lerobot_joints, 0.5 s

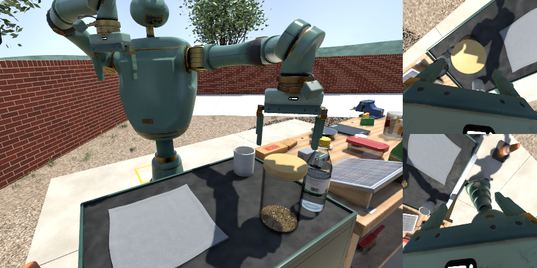R joints 120 -4 -97 73 -96 110 -141, 404 78 381, 0 0 -100, 0 -100 0, 110. L joints 97 63 -97 54 129 -110 27, 478 577 233, -1 -1 -100, 0 -100 1, 110. Torso joints 505. Camera 948 513 420, -90 -27 -35, -28 96 -4
{"right_j1.pos": 120.3, "right_j2.pos": -3.7, "right_j3.pos": -97.0, "right_j4.pos": 72.6, "right_j5.pos": -95.8, "right_j6.pos": 110.4, "right_j7.pos": -141.2, "right_grip.pos": 100, "left_j1.pos": 97.0, "left_j2.pos": 62.6, "left_j3.pos": -96.5, "left_j4.pos": 53.9, "left_j5.pos": 129.0, "left_j6.pos": -110.2, "left_j7.pos": 27.0, "left_grip.pos": 100, "t1.pos": 505.0}

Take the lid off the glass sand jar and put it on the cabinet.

{"right_j1.pos": 120.3, "right_j2.pos": -3.7, "right_j3.pos": -97.0, "right_j4.pos": 72.6, "right_j5.pos": -95.8, "right_j6.pos": 110.4, "right_j7.pos": -141.1, "right_grip.pos": 100, "left_j1.pos": 90.3, "left_j2.pos": 61.5, "left_j3.pos": -95.6, "left_j4.pos": 52.0, "left_j5.pos": 125.8, "left_j6.pos": -102.2, "left_j7.pos": 22.2, "left_grip.pos": 100, "t1.pos": 505.0}
